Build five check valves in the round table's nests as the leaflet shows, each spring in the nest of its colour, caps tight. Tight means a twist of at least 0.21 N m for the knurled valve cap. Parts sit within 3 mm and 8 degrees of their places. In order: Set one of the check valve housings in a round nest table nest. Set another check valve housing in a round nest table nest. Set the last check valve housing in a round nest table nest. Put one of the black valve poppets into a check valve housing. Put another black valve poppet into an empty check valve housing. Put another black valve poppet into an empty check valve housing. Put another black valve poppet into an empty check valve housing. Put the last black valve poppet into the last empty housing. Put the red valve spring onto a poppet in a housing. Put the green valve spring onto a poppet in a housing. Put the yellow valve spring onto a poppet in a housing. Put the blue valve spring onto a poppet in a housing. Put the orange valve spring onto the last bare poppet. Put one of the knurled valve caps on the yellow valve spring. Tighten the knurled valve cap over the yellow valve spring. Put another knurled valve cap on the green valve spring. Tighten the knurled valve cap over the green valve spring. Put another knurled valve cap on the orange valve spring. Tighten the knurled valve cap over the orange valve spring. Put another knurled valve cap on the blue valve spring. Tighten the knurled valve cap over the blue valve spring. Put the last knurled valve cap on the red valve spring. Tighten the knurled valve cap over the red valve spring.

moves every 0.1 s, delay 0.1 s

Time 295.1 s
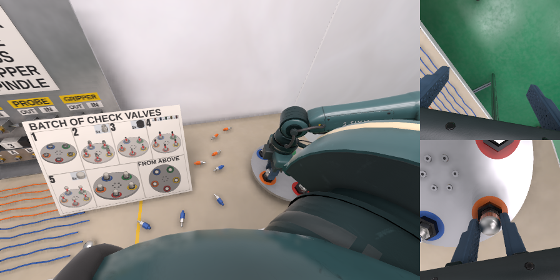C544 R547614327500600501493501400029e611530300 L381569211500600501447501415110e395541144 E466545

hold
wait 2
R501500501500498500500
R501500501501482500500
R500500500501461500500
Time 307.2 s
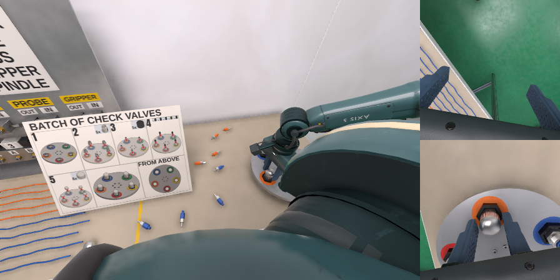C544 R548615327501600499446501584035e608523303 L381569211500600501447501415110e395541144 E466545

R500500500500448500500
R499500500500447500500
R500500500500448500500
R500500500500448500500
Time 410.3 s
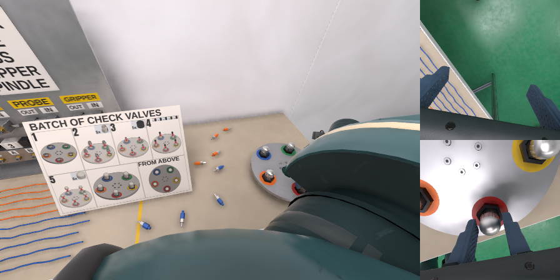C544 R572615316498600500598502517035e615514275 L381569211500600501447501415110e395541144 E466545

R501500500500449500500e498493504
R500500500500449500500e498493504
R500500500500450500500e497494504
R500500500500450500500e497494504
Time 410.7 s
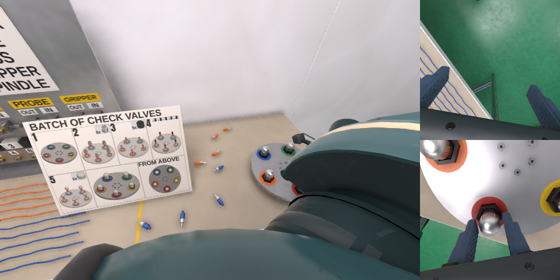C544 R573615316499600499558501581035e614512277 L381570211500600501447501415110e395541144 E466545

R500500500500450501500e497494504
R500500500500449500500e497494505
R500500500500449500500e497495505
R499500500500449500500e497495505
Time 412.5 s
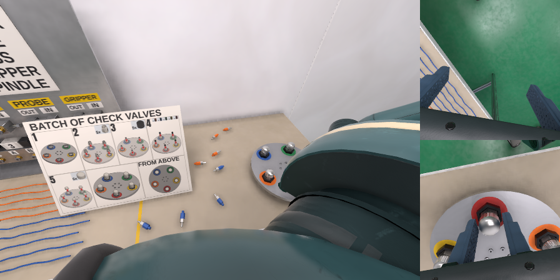C544 R572615316501600500404501472035e609503284 L381570211500600501447501415110e395541144 E466545

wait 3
R500500500500500500494
hold
hold
R500500500500508500500
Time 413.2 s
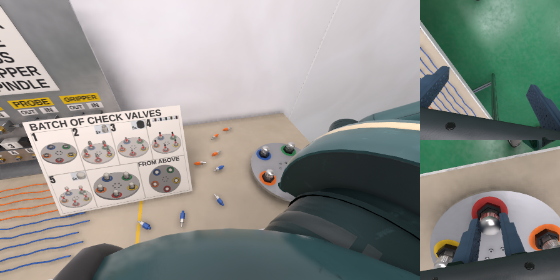C544 R572615316502600500404502472027e609503284 L381570211500600501447501415110e395541144 E466545

R500501500500523500500
R500502500500535500500
R500502500500539500500
R500502500500540500500
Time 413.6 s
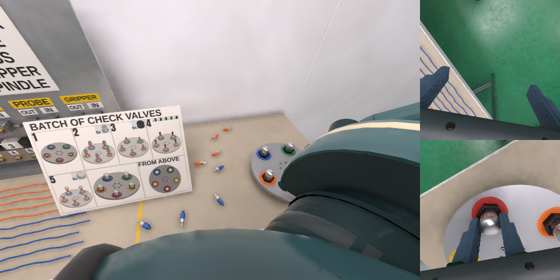C544 R572615316502600500400502509027e609504283 L381570211500600501447501415110e395541144 E466545

R500502500500540500500
R500502500500540500500
R500502500500540500500
R500502500500539501500
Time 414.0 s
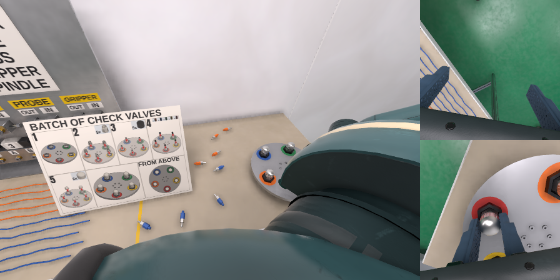C544 R573615316501600499423502563027e610506282 L381570211500600501447501415110e395541144 E466545

R500502500500539501500
R500501500500540500500
R500501500499540500500
R500502500499540500500
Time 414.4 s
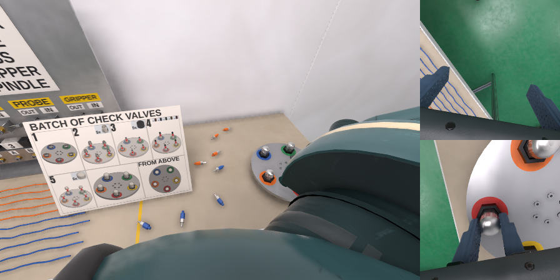C544 R573615316500600499471501596027e611507280 L381570211500600501447501415110e395541144 E466545

R500502500500540500500
R500502500500540500500
R500502500500540500500
R500501500500540500500
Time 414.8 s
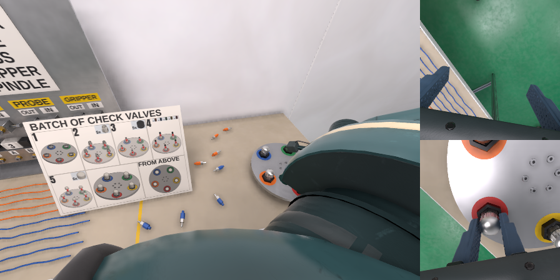C544 R573615316499600499530501595027e612508280 L381570211500600501447501415110e395541144 E466545

R500501500500539501500
R500502500500540501500
R499502500500540500500
R499502500499539500500
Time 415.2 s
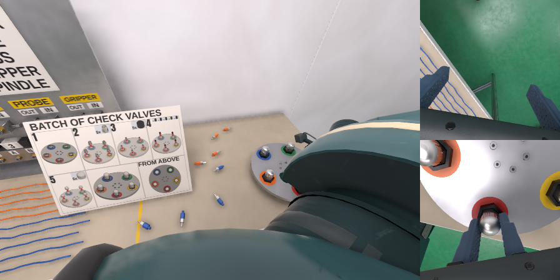C544 R573615316498600500573502568027e613510278 L381570211500600501447501415110e395541144 E466545

R500501500499540501500
R500502500500540501500
R500502500500539500500
R500501500500539500500
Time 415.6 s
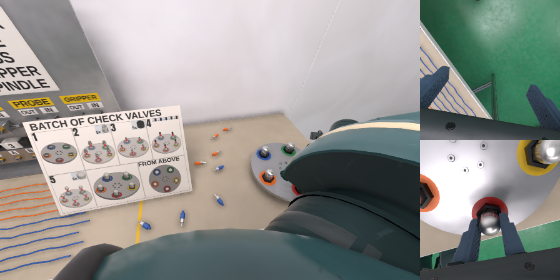C544 R573615316498600500600502508027e613511277 L381570211500600501447501415110e395541144 E466545

R500501500500540500500
R499502500500540500500
R500502500500539500500
R500502500500539501500
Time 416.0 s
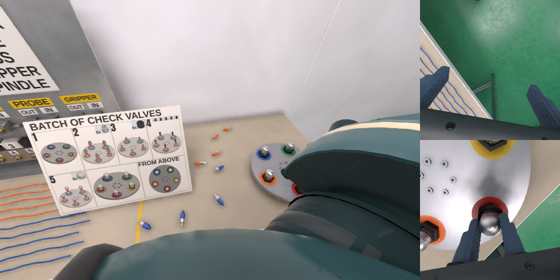C544 R572615316499600501587501451027e614513276 L381570211500600501447501415110e395541144 E466545

R500501500500540501500
R500501500500539500500
R500502500500539500500
R500502500500539500500
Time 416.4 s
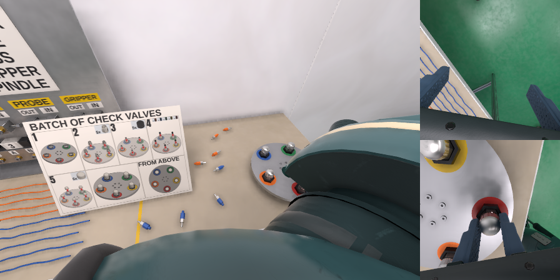C544 R572615316500600502545502411027e615514275 L381570211500600501447501415110e395541144 E466545

R500502500500540501500
R500501500500539501500
R500501500500540500500
R500502500499533500500
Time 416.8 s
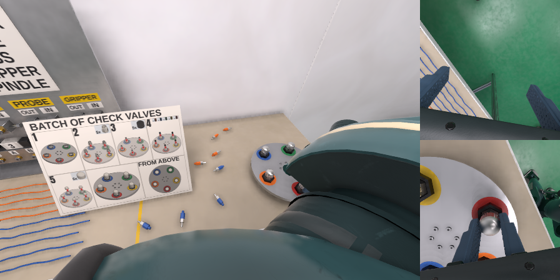C544 R572615316500600502487502401027e615516274 L381570211500600501447501415110e395541144 E466545

R500502500500517500500
R500501500500504500500
hold
hold
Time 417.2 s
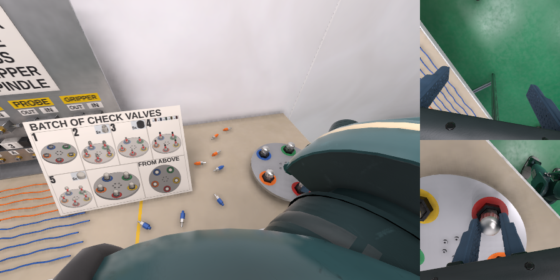C544 R572615316501600501465502406027e616517273 L381570211500600501447501415110e395541144 E466545

R500501500500500500515
R500501500500500500508
R500501500
hold
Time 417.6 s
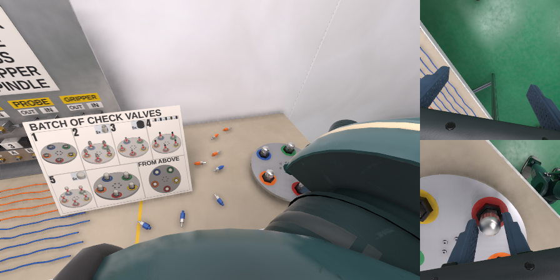C544 R572615316501600501465502406035e616517273 L381570211500600501447501415110e395541144 E466545

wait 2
R500499500500490500500
R500499500500470500500e499498500
R500499500500455500500e499496502
R500500500500450500500e498494504
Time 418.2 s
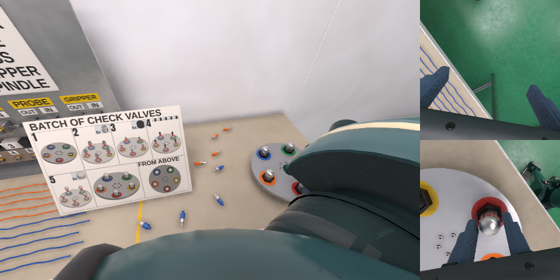C544 R572615316500600501485502401035e615516274 L381570211500600501447501415110e395542144 E466545

R500500500500448500500e497493505
R500500500500449500500e497494504
R500500500500449500500e497494504
R500500500500449500500e498494504
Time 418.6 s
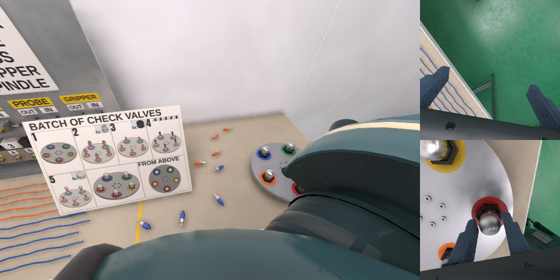C544 R572615316499600501549501413035e614513275 L381569211500600501447501415110e395541144 E466545

R500500500500448500500
R500500500500449500500
R500500500500450501500
R500500500500450501500
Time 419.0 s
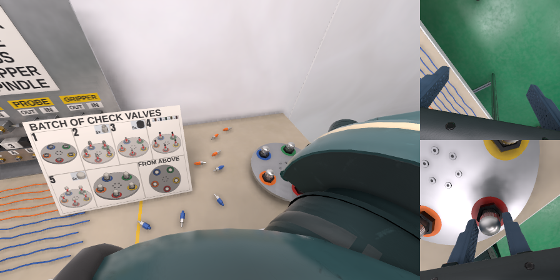C544 R572615315499600500598501481035e613511278 L381569211500600501447501415110e395541144 E466545

R500500500501449500500e498496504
R500500500501448500500e498497504
R500500500500449500500e497495505
R500501501500449500500e496495505
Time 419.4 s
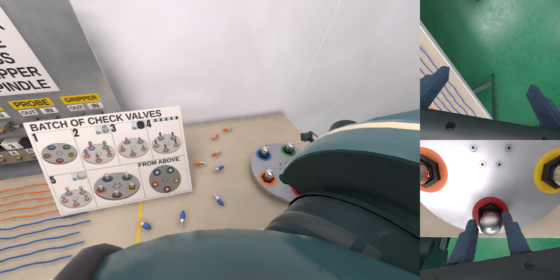C544 R573616315498600500584502554035e612509280 L381570211500600501447501415110e395541144 E466545

R500500500500448500500
R500500500500449500500
R500499500500449500500
R500500500500449500500
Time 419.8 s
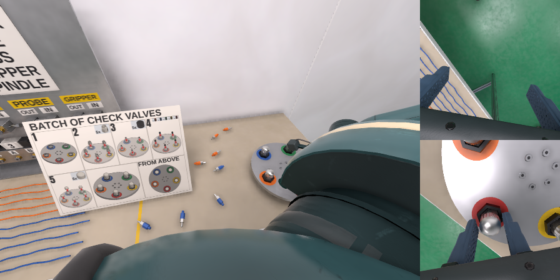C544 R573615316499600499523502597035e610506282 L381569211500600501447501415110e395541144 E466545

R500500500500449500500e497496504
R500500500500449500500
R500500500500449500500
R500500500500449500500
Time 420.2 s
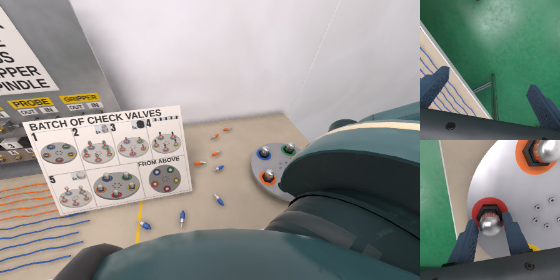C544 R573615316500600498449502586035e608503284 L381569211500600501447501415110e395541144 E466545

R500500500500459500500
R500500501500479500500
hold
hold
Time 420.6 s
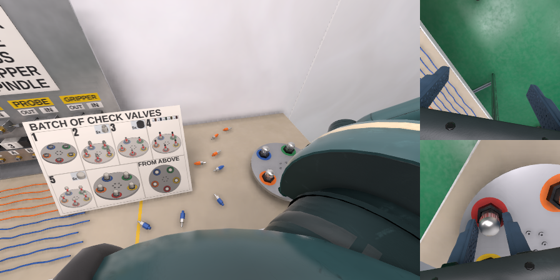C544 R572615316501600499411502545035e606501286 L381570211500600501447501415110e395541144 E466545

R500500499500501500496
hold
hold
R501500500
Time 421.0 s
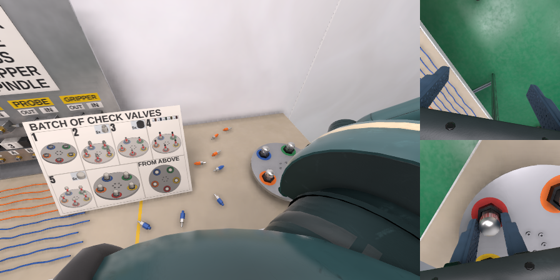C544 R572615316501600499411502545031e606501286 L381570211500600501447501415110e395541144 E466545

R501500500500500500492
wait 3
R500500500500500500494
hold
hold
R500501500500506500500
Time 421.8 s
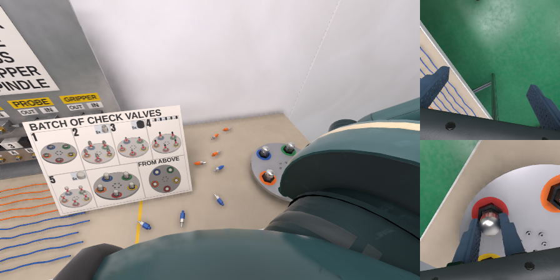C544 R573615316501600499411501545027e606501286 L381570211500600501447501415110e395541144 E466545

R500501500500519500500
R500502500500529500500
R500502500500533500500
R500502500500533500500
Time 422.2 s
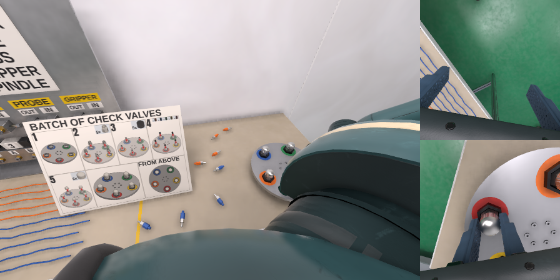C544 R573615316501600499429502570027e607502286 L381570211500600501447501415110e395541144 E466545

R500502500500533500500
R500501500500533500500
R500502500500533501500
R500502500500533500500
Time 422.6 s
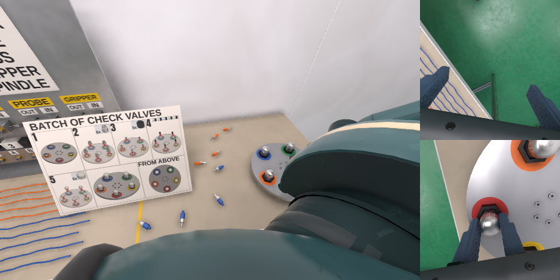C544 R573615316500600498470502595027e608503285 L381570211500600501447501415110e395541144 E466545

R500501500500533500500
R500501500500533500500
R500502500500534500500
R500502500500533500500
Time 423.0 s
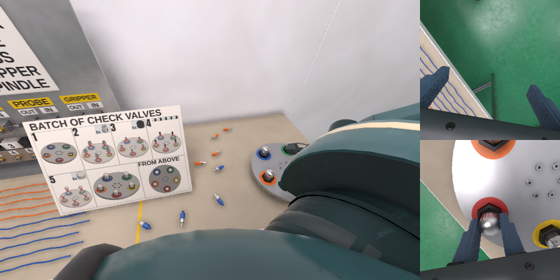C544 R573615316499600498519502598027e609504283 L381570211500600501447501415110e395541144 E466545

R500502500500533500500
R500501500500533500500
R500501500500533500500
R500502500500533500500
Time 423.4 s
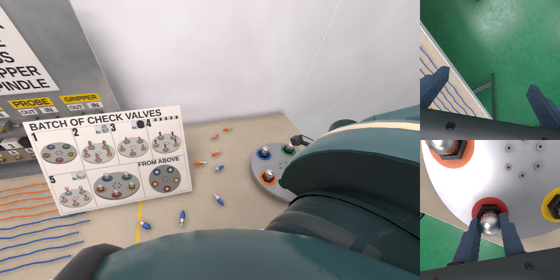C544 R573615316499600499563502578027e610506282 L381570211500600501447501415110e395541144 E466545

R500502500500533500500
R500502500500533500500
R500501500500533500500
R500502500500532500500
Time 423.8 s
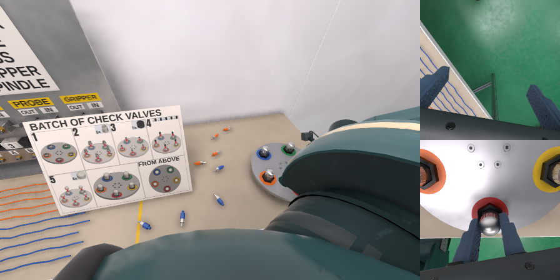C544 R573615316499600500590501544027e611507281 L381570211500600501447501415110e395541144 E466545

R500502500500532500500
R500501500500533500500
R500501500500533500500
R500502500500533500500
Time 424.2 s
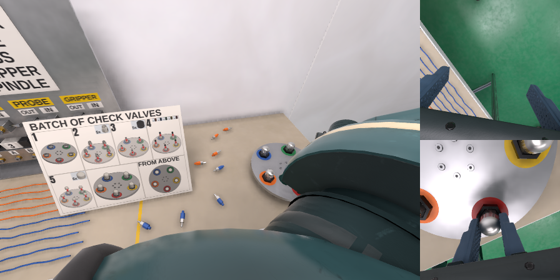C544 R572615316499600501600501491027e612508280 L381570211500600501447501415110e395541144 E466545

R500502500500533500500
R500502500500533501500
R500501500500533501500
R500501500500527500500
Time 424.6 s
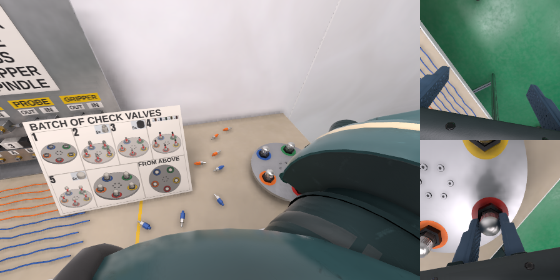C544 R572615316498600501583502445027e613510279 L381570211500600501447501415110e395541144 E466545

R500501500500514500500
hold
hold
R500501500500502500500
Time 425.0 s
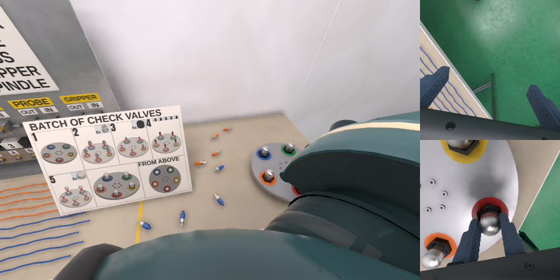C544 R572615316499600502571502430027e613510278 L381570211500600501447501415110e395541144 E466545

R500501500500504500500
R500501499500505500500
R500501499500505500500
R500501499499505500500
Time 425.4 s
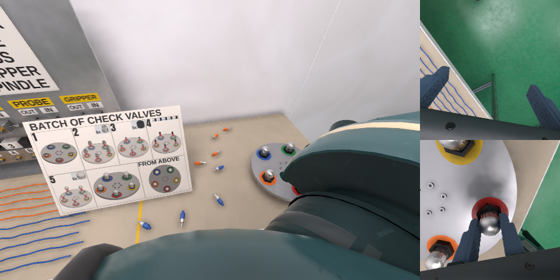C544 R572615316499600502567502426027e613510278 L381570211500600501447501415110e395541144 E466545

R500501499499505500500
R500501500500505500500
R500501500500505500500
R500501500500505500500
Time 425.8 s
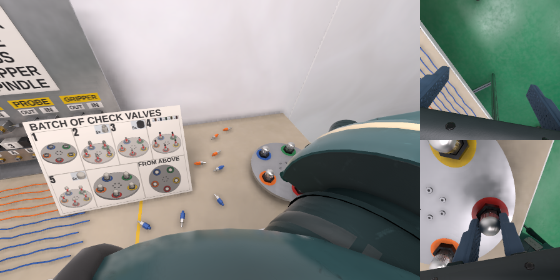C544 R572615316499600502561502420027e613511278 L381570211500600501447501415110e395541144 E466545

R500502499500505500500
R500502499500505500500
R500501500499505500500
R500501500499505500500
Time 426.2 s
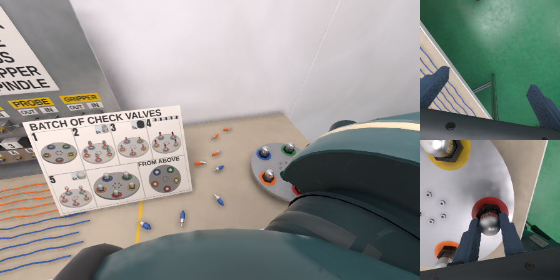C544 R572615316499600502555502417027e613511278 L381570211500600501447501415110e395541144 E466545

R501501500500505500500
R500501500500505500500
R500501499500505500500
R500501499500505500500
